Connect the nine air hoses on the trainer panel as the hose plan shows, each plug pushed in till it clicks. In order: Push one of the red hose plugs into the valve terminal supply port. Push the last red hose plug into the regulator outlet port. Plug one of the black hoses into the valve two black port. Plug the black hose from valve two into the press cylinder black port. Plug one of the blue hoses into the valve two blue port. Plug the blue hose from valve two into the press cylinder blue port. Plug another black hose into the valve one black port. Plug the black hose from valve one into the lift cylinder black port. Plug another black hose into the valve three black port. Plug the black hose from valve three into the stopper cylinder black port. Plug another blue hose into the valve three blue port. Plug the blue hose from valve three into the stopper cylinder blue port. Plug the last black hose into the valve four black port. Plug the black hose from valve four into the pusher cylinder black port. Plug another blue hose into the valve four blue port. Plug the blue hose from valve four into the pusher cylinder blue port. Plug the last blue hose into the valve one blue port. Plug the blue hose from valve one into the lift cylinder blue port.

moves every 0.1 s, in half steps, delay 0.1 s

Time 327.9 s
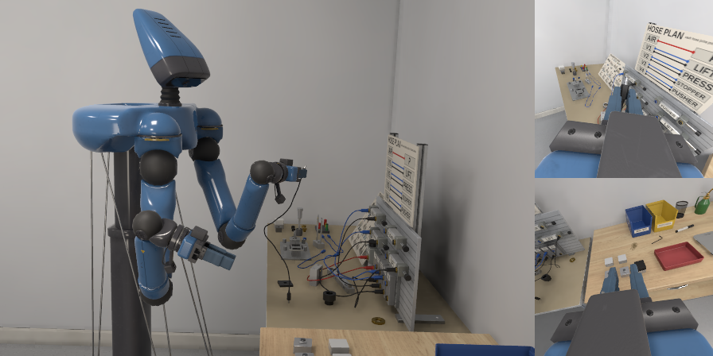C510 R482609570593537494493500400023e422649623 L533577702559510580581499441013e471631702

L536554487480520510500
L540544500476526514500
L541542507476526514500
L542542508476526514500
L540542509478528515500
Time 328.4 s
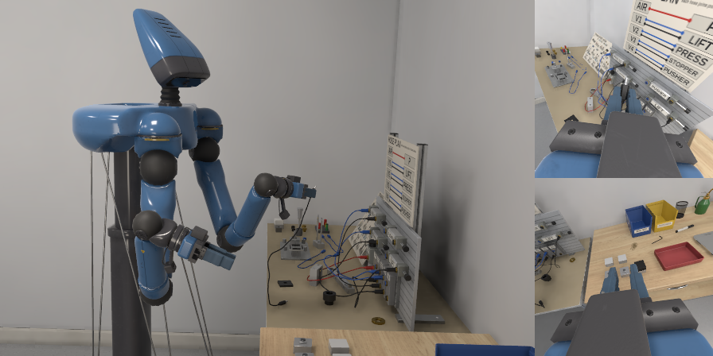C510 R482609570593537494493500400023e422649623 L543591700571529564568494427013e473634707

L540542509479528517500
L540540509479526517500
L537540508482526518500
L537540508482528518500
L537538508483528520500
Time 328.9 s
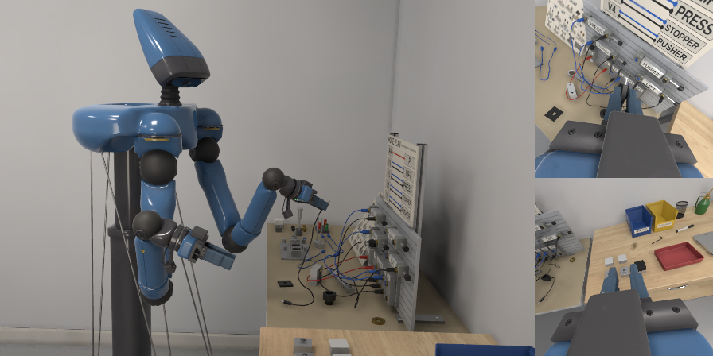C510 R482609570593537494493500400023e422649623 L554602702578549540551489415013e476637714

L536540509484528521500
L535540507484528521500
L533540508486528520500
L533538508486528520500
L533538508488528521500
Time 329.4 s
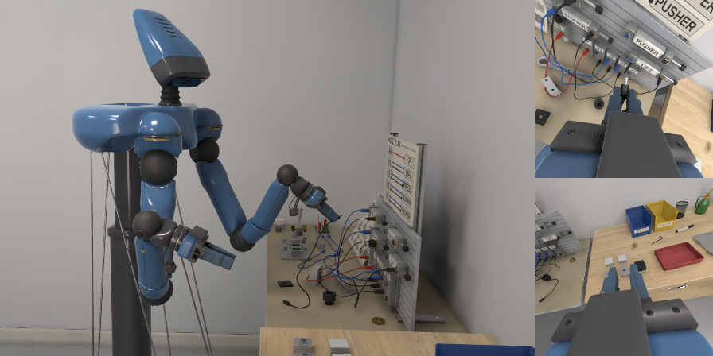C510 R482609570593537494493500400023e422649623 L565614704572569508528482406013e484638727

L530536507489528523500
L530538507489528523500
L535542507491528522500
L538550506492528520500
L544568499494522514500
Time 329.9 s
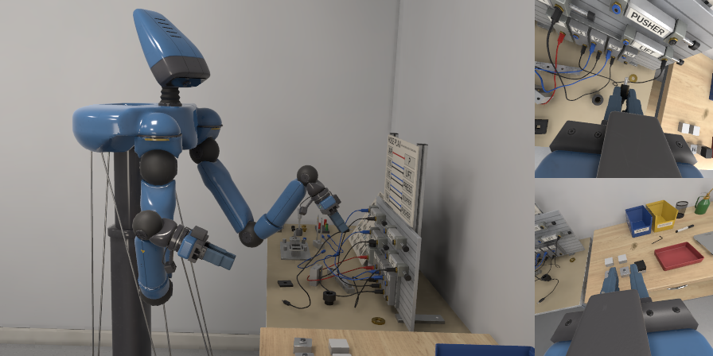C510 R482609570593537494493500400023e422649623 L573624706556581486509477403013e490636734

L549586491496514506500
L550592484499506498500
L550594480499500494500
L549594478500498491500
L546590480500498491500
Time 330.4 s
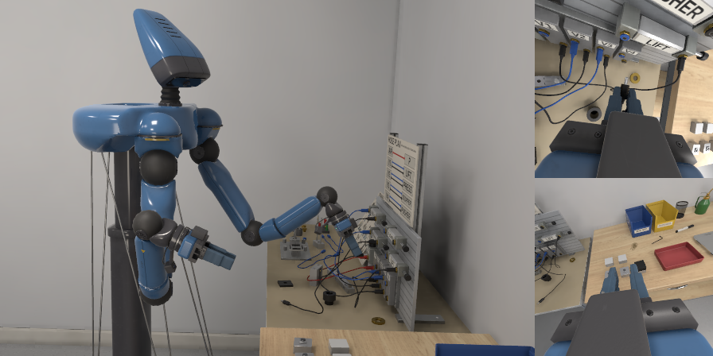C510 R482609570593537494493500400023e422649623 L588650703550583477499474403013e490637738

L536572482501498493500
L527550487
L514524493500498496500
hold
L497500499
